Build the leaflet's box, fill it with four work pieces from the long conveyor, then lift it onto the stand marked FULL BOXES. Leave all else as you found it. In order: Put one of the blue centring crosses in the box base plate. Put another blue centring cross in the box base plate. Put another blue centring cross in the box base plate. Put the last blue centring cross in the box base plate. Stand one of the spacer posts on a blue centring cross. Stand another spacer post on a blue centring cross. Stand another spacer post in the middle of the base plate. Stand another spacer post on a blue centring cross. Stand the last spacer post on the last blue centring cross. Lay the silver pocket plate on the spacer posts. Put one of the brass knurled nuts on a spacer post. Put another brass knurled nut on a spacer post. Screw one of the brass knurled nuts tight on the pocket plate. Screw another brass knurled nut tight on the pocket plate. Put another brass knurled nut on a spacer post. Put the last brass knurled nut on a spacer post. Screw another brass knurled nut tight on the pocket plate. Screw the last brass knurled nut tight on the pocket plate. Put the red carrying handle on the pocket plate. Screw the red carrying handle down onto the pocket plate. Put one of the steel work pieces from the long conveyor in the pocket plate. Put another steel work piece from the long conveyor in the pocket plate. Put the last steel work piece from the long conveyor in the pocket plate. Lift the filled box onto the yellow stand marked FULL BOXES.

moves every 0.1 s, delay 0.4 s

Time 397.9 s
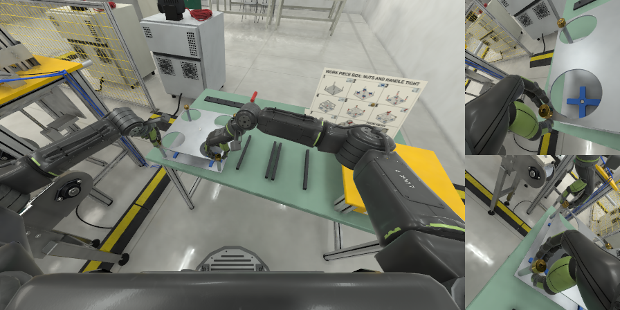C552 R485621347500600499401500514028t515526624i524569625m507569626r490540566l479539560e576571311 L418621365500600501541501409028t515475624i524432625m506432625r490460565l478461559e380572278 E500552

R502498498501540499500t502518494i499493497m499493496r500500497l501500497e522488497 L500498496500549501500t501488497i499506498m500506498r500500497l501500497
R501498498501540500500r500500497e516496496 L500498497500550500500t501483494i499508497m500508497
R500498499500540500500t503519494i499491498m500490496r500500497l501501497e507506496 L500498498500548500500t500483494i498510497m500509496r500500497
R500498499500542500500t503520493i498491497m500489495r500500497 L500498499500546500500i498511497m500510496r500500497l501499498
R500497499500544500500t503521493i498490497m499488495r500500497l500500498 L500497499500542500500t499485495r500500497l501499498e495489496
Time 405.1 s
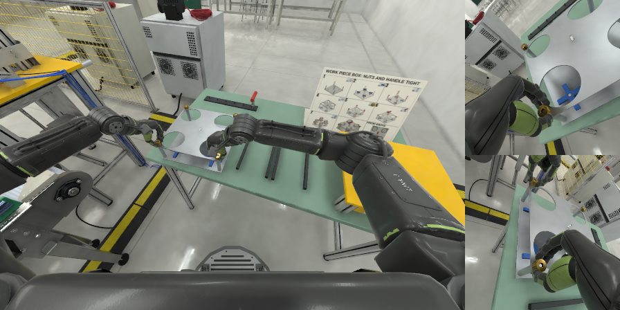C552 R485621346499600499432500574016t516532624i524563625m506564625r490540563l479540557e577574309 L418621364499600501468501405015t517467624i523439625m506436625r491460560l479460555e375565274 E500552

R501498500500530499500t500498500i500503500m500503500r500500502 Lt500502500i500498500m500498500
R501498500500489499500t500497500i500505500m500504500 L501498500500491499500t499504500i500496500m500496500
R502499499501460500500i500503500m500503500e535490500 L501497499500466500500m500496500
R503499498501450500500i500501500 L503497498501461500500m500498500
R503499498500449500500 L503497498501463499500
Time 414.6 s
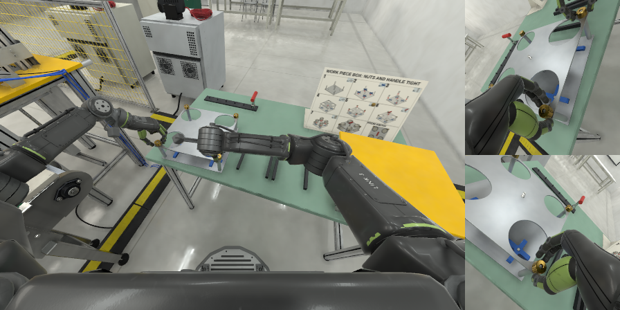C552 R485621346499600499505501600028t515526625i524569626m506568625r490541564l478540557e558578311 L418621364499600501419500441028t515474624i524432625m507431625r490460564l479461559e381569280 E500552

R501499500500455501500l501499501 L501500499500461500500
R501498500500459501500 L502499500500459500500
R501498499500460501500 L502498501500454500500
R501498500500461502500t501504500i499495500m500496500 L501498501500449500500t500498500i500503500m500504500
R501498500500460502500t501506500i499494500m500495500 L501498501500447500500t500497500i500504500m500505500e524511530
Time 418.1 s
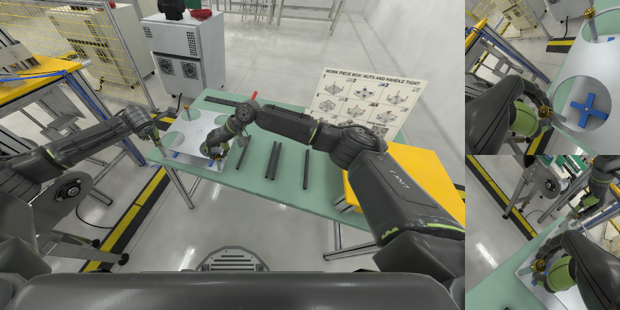C552 R485621347499600499400499494020t515530624i524565626m506564626r490540566l479539559e573572311 L418621365500600502565501424021t515471624i524436625m506435626r490460566l478461560e383570284 E500552

R501498500500539500500t503516495i498490497m499492497r500500497l501500497e505501498 L499498498500548500500t499483494r500500497
R501498500500540500500t504517495i498488497m499490497r500500497 L499498499500544500500i498509497m500511495r500500497l501500497
R501498500501542500500t504518494r500500497l501501498 L499498500501540500500t498484495i498508498m500511496r500500497l500500498
R501498500501545500500t503517494r500500497l500500498 L499498500501537500500t497485495m500510496r500500497l500500498
R500498500500548500500t502516495i498489496m500493497l500500498e473508505 L499497500501537500500i499507498r500500497l500500498
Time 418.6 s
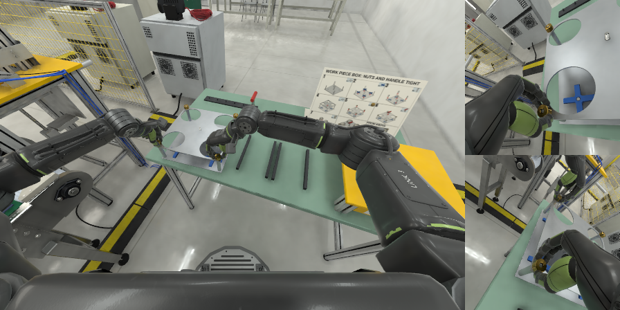C552 R485621346499600499409500541016t514532623i524564625m506564625r490540563l479539557e578570310 L418622365499600501508501400015t518467623i524439625m506436625r490460563l479461557e378567277 E500552

R500498500500549500500t501513496i498491497m500495498r500500498l500500498 L499498501500538500500t497488496i499506498m500507497l500500498e508502513
R500497500500549500500t501506498i499497499m500498499r500501500l500501500 L499498501500540500500t499495499i500502499m500503499r500499500l501500500
R500497500500550500500t501500500i500501500m500501500r500500501l500500501 L499498501500542500500t500501500i500499500m500499500r500500502l500500501
R501498499500535499500t501498500i500503500m500503500 L500498501501531499500t500502500i500497500m500497500
R501498498500515499500t501497499i500506500m500505500 L501497500501514499500t499504500i500496500m500495500l500500501
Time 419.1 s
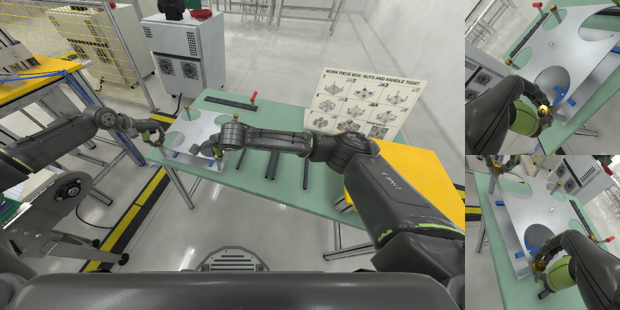C552 R485621346498600499469501595016t515532624i524563625m506562625r491540559l479540553e571575311 L418622365499600501440500420015t518468624i523440625m506437625r490460559l479460554e376565275 E500552

Lm500496500
R501499499t501499500 Lm500498500
Ri500502500m500501500r500500501l501500501 Lt499501500i500498500r500500502l500500502
Rt500499501i500501500m500501500r500500503l500500503 Lt498502500i500498500l500501502
Ri500499500r500501503l500499504 Lt497502500i500498500r500500502l501501503
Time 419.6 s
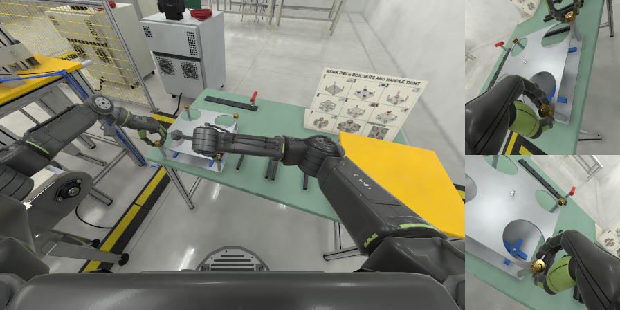C552 R485621346498600500528501596024t515527624i524568625m506566625r491540560l479540554e555579311 L418622365499600502409500459023t518472624i523435625m506433625r490460560l479460555e383568283 E500552

R500499498m501501500r499501503l500499504 Lr500500502l500500502
Rt500499500r499500502l500500502 Lr500500502l500500502
Rr500500502l500500502 Li500499500r500500502
R501499499r500500502 Lr500500502
hold
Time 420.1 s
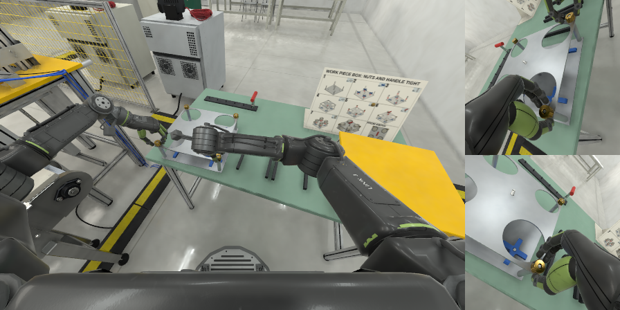C552 R485621346499600499527501596028t515526624i524569625m506568625r491540563l479539557e555579311 L418621365500600502409500459027t516474624i523432625m506432625r490460563l479461557e383568283 E500552

R501499499500494500500 L501499498500495500500l501500501
R501499499500477500500e520492502 L501499498500479500500
R502499500500461501500 L500498499500464500500
R503499499500455501500 L502497498500461500500
R503499499501454501500 L502498499500462499500
R502499500501453501500e532489496 L502499499500463499500
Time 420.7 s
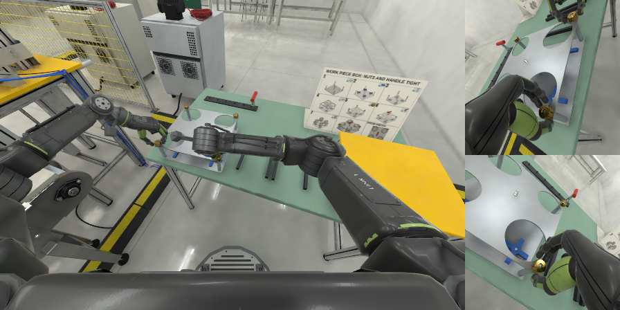C552 R484621346499600499519501598028t515525624i524569625m507568625r490541566l479539560e555579311 L418621365500600501412500452028t515475624i523431625m506432625r491460566l479461559e382568283 E500552

R501500500500453501500 L501499499500464500500
R501499500500456501500 L501498500500462500500
R501499500500459501500 L501498500501458500500e506510507
R501499500500461501500 L501498499501453500500
R501498500500462502500t500505500i500495500m500496500 L501499499500449499500t500496500i500504500m501504500
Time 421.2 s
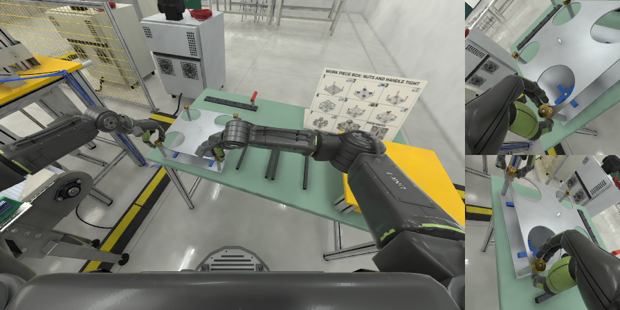C552 R485622346499600499440500580028t515525624i524569625m507568625r490541566l479539560e574574311 L418621365499600501463501407028t515475624i523431625m506432625r491460566l479461560e376564274 E500552

R501498499500461502500 L501499500500447500500
R501499499500466501500i500494500m500496500 L501499500500454500500i500504500m500504500e526509531
R500499499500493500500t500504500i500499499m500496500 L501499499500490501500t500497500i500504500m500501500
R501499498500522499500t500506498i499496498m500498499l500500499 L501499498499530501500m499500500
R502498498501536500500t501515495i498492497m499495497r500500497l501500497 L500498496499549501500t500501500i500499500m500501500
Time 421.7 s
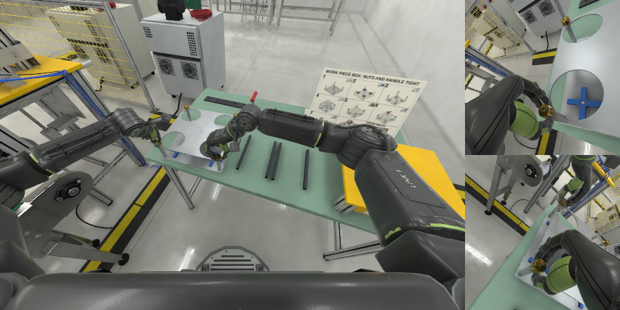C552 R485621347499600499402499518024t515527624i524566626m507566625r490541566l479539560e577570311 L418621365500600502545501411024t515473624i523433625m506434625r491460566l479461560e380569279 E500552

R501498498501538500500t503520493i498488497m499492496 L499498496500552501500t500491498i500503499m500506498r500500499l500499499
R500498499500538500500m499491496r500500497l501501497 L500499498500548500500t501481494i499510497m500510496r500500497l500500497
R500498499500538501500t505520493i498487496m500490496r500500497l501500497 L501499499500543500500t502477492i498513496m499512495e492491489
R500498499500541500500m500491497l501500498 L502498499500539500500t502480492r500500497l501500497
R500497499500545500500t505519494i498489497m500493498r500500497l500500498 L501498499500537500500t502481493m500511496r500500497
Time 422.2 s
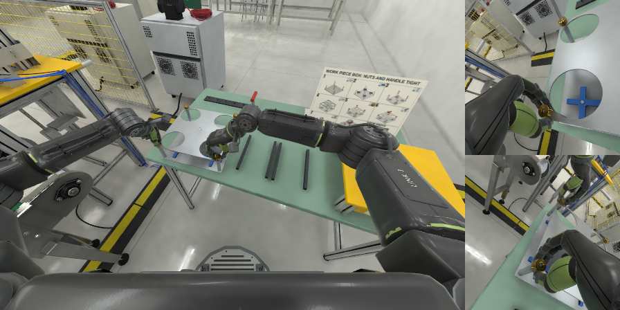C552 R485621346499600499409499541016t513532623i524564625m506563624r490540564l479539557e578569310 L418621364499600501515501401020t516469624i524435625m506436625r491460566l479461559e378567276 E500552

R500497499500547500500t504518494r500500497l500500498e471509505 L501498499501537499500t501482494l501499498
R500497499500547500500t503515495i499491497m500495498 L501498499501537499500t501485495i499509497m500509497r500500498l500500498
R500498499500548500500t501507498i500496499m500498499r500500501l501500500 L501498499500540500500t500493498i499504499m500503499r499500500l500500499
R500497500500546499500t500499500i500501500m500501500l500500501e456506503 L502498499500541501500t500501500i500499500m500499500r500500501l500500501
R500497499500517499500t501498500i500504500m500503500 L502498499501516500500t500502500i500497500m500497500
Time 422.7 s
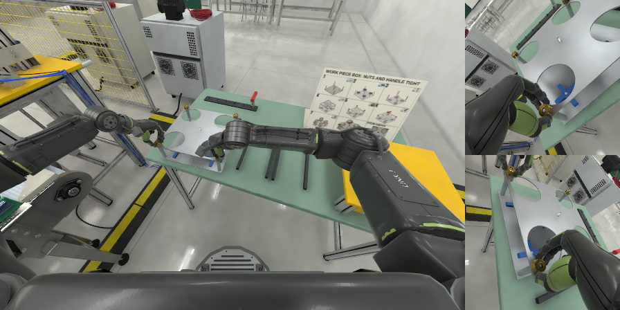C552 R485622346498600499456500590016t514532624i523563625m506561624r490540560l479539554e574572311 L417621364499600501451500413016t516467623i524436625m505437625r491460561l480461556e376565274 E500552

R501498499500480499500t501497500i500505500m500504500l500500501 L502498498501481500500t500503500i500496500m500496500
R502499499500459499500i500504500 L502498497500463500500
R502499498500454500500m500502500e536490497 L503498498500462500500
R502499499500453500500t501499500m500502500r500500502l501500502 L501499499500464500500t500501500m500499500r500500502l500500502
R502500500500453500500r500500503l500500503 L501499500500464499500t499502500
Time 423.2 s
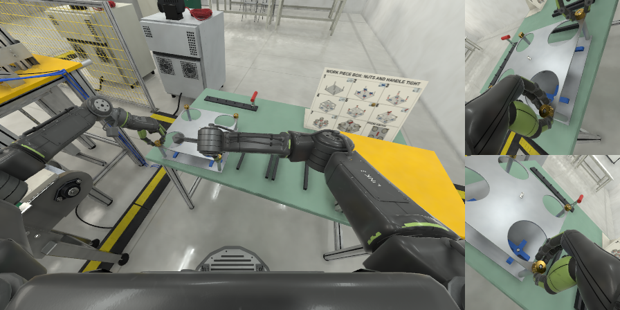C552 R485622346498600499510501599022t513528624i524565625m506564624r490540560l479539554e559575312 L418621364500600501416501445021t516470624i524434625m505435625r491460562l479460555e381568281 E500552

R501500500500455501500t501499500i500501500r500501503 L501500500500462499500t499503500m501499500
R501499499500457501500m500501500r500500502l500500502 L501499500500460500500r499500502l500500502
R501499499500459501500r500500502l500500502 L502498499500455500500
R501499500500462501500i500499500m500500501r500500502 L502498500501451500500t500500501i500501500m500501500r500500502
R500498499500462501500t501504501i500495500m500496501 L501498500501448500500t500497501i500505500m500505500r500500501l500500501
